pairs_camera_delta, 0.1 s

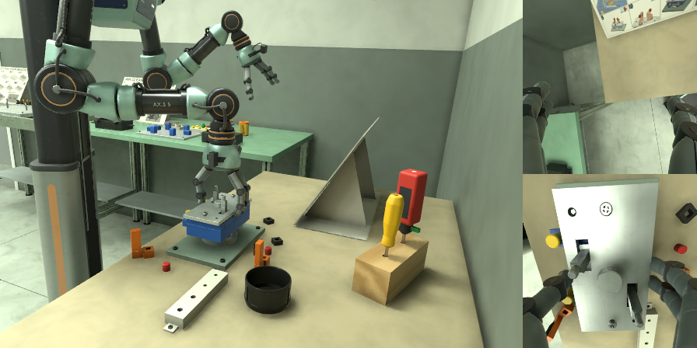R -97 71 881, -6 96 28, 92 16 -36, 82, tips 0 -50 146, 12 49 147, -12 49 147. L 5 -301 1310, 42 85 30, -55 51 -66, 126, tips 0 75 145, 12 -74 147, -12 -74 147. Base. Camera 418, 5 -96 -28

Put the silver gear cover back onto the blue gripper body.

R: position x=+0 y=+2 z=+1 rotation rx=+0.0 ry=+0.0 rz=-0.1 grip=-15 thumb thumb_x=+0 thumb_y=+27 thumb_z=-3 index index_x=+0 index_y=-23 index_z=-2 middle middle_x=+0 middle_y=-23 middle_z=-2 | L: position x=+0 y=+0 z=+0 rotation rx=+0.0 ry=+0.0 rz=+0.1 | base forward=+0 left=+0 turn_left=+0.0
